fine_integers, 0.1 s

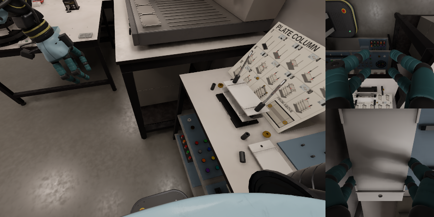R 117 -805 62, 0 0 -100, 2 100 0, 90, tips 18 -52 131, 19 54 132, -19 54 132, -19 -53 132. L 552 161 226, 0 -25 -97, 100 -2 0, 32, tips 18 24 131, 19 -24 131, -19 -24 131, -19 24 131. Base. Camera 124 -21 525, 58 -14 -80, -24 -97 0
11747,-80526,6178,-282,-31403,63,8991,1846,-5245,13125,1857,5366,13173,-1857,5363,13174,-1857,-5260,13163,55228,16137,22612,21070,20602,-2671,3198,1846,2408,13094,1857,-2410,13103,-1857,-2411,13057,-1857,2387,13092,0,0,0

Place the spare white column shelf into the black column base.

11742,-80464,9466,-285,-31400,56,7503,1846,-3456,13218,1857,2465,13246,-1857,2568,13245,-1857,-2512,13213,55217,16166,25759,21081,20607,-2672,3196,1846,2411,13091,1857,-2416,13098,-1857,-2418,13051,-1857,2447,13085,-3,-2,1
